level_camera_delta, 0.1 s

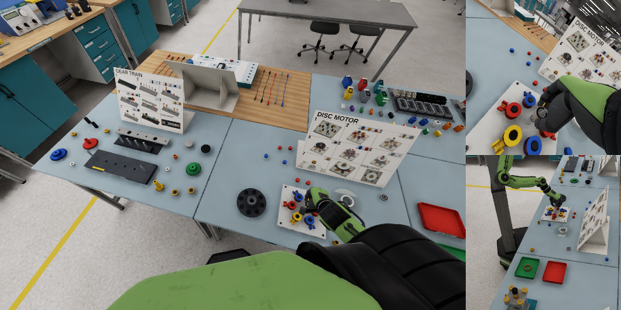R 313 720 241, 0 100 0, 31 0 95, 24, tips 14 24 124, 24 63 125, 6 64 125, -10 43 56. Base. Head -10 56. Camera 808, 0 83 56, 100 0 0

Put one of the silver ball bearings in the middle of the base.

R500516500500500500485t502521495i499490497m500489496r500500500 B500500500
